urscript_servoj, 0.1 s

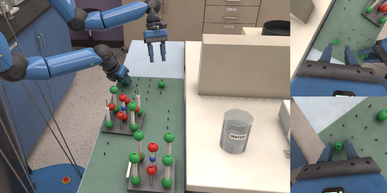R joints -44 15 73 16 -57 152, 451 214 38, 22 53 -82, 92 -38 0, 41. L joints 16 23 82 28 -100 103, 594 253 136, 18 -43 -88, -92 -39 0, 41. Torso joints 843. Base. Camera 752 -860 714, -16 81 -57, 98 18 -2
servoj([-0.7696, 0.2681, 1.2752, 0.2734, -0.9926, 2.6445]) # right
rq_move(143) # right
servoj([0.2746, 0.4020, 1.4292, 0.4906, -1.7468, 1.8004]) # left
rq_move(144) # left
set_torso([0.843])
set_base([0.000, 0.000, 0.0000])

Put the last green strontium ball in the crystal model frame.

servoj([-0.7699, 0.2716, 1.2504, 0.2768, -0.9722, 2.6380]) # right
rq_move(186) # right
servoj([0.2748, 0.4015, 1.4302, 0.4909, -1.7473, 1.8003]) # left
set_base([0.000, 0.000, 0.0001])
